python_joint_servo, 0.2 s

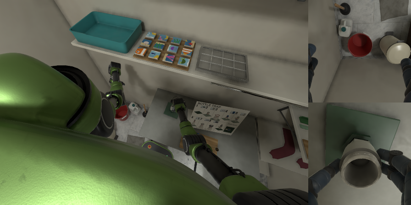R joints -30 21 53 -11 -36 -162, 560 48 87, -3 -1 -100, -94 -34 3, 50, tips 0 -34 145, 12 33 147, -12 33 147. L joints 41 32 54 -28 -115 -46, 442 593 199, 0 0 -100, -100 0 0, 126, tips 0 75 145, 12 -74 147, -12 -74 147. Torso joints 843. Base. Camera 91 32 1029, 41 20 -89, 45 -89 0
right.servo_j([-0.530, 0.361, 0.917, -0.194, -0.628, -2.835])
right.gripper.move(0.050)
right.move_thumb(0.000, -0.034, 0.145)
right.move_index(0.012, 0.033, 0.147)
right.move_middle(-0.012, 0.033, 0.147)
left.servo_j([0.712, 0.554, 0.943, -0.483, -2.015, -0.806])
left.gripper.move(0.126)
left.move_thumb(0.000, 0.075, 0.145)
left.move_index(0.012, -0.074, 0.147)
left.move_middle(-0.012, -0.074, 0.147)
torso.move(0.843)
base.move(0.000, 0.000, 0.000)

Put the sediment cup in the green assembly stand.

right.servo_j([-0.531, 0.374, 0.877, -0.201, -0.600, -2.826])
right.gripper.move(0.035)
right.move_thumb(0.000, -0.012, 0.139)
right.move_index(0.012, 0.014, 0.142)
right.move_middle(-0.012, 0.014, 0.143)
